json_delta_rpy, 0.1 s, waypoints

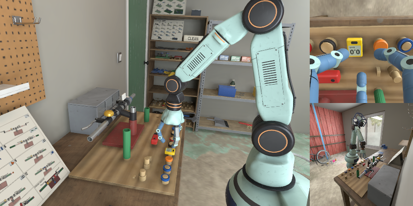R 314 -85 977, 1 0 -100, 50 86 0, 46, tips 0 -31 147, 27 16 147, -26 16 147. Base. Camera 253 659 1410, 17 -93 -34, -98 -20 5

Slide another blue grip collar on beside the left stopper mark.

{"arm": {"position": {"x": 0.5, "y": -0.6, "z": -0.6}, "rotation": {"roll": 0.3, "pitch": 0.7, "yaw": -0.6}, "grip": 0.33, "thumb": {"thumb_x": 0.0, "thumb_y": -0.1, "thumb_z": -0.9}, "index": {"index_x": 0.3, "index_y": 0.4, "index_z": -0.9}}, "base": {"forward": 0.0, "left": 42.6, "turn_left": -0.1}}
